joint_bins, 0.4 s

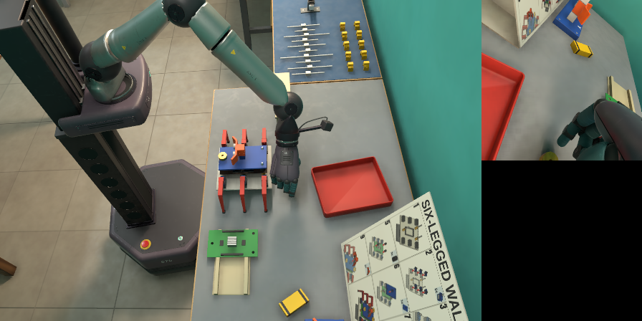R joints 19 59 -14 75 -36 46 105, 538 -364 34, 0 0 -100, -26 -96 0, 20, tips 15 22 124, 15 72 126, 7 43 73, -10 40 63, -21 39 58. Torso joints 680. Base. Camera 426 -919 972, -2 58 -81, 98 -13 -12

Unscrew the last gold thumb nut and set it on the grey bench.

120 87 121 165 131 136 128 53 128 128 128 128 128 128 128 129 129 128 128 130 128 128 128 128 128 128 128
